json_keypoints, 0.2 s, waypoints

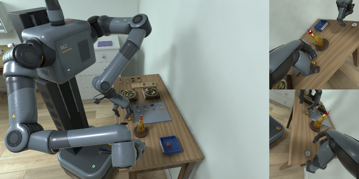R 535 -190 800, 0 0 -100, -6 100 0, 41, tips 17 7 118, 27 85 120, 6 44 75, -13 40 67. L 380 -14 829, 0 0 -100, -94 -35 0, 29, tips 17 -24 124, 26 -69 124, 6 -70 124, -13 -40 66. Base. Camera 709 -512 1441, -37 72 -59, 89 45 0
{"right": {"points": [534.8, -190.0, 920.3, 536.7, -220.3, 800.4, 533.2, -159.7, 800.3], "thumb": [17.3, 7.2, 118.4], "index": [27.2, 85.2, 120.4], "middle": [5.6, 43.7, 74.7], "ring": [-13.1, 40.2, 66.9]}, "left": {"points": [379.7, -14.3, 949.3, 356.5, -22.8, 829.3, 402.9, -5.6, 829.3], "thumb": [16.6, -23.7, 123.6], "index": [25.6, -69.5, 124.4], "middle": [5.6, -69.9, 124.3], "ring": [-13.1, -40.0, 66.4]}, "base": [0.0, 0.0, 0.000]}

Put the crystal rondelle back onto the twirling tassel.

{"right": {"points": [534.8, -190.1, 914.2, 536.4, -213.1, 794.2, 533.7, -167.1, 794.2], "thumb": [17.3, 18.2, 107.4], "index": [26.2, 74.2, 108.4], "middle": [5.6, 43.4, 75.3], "ring": [-13.3, 40.1, 66.3]}, "left": {"thumb": [16.7, -23.6, 123.6], "index": [25.6, -70.3, 124.4], "middle": [5.6, -69.5, 124.3], "ring": [-13.2, -39.9, 66.5]}}
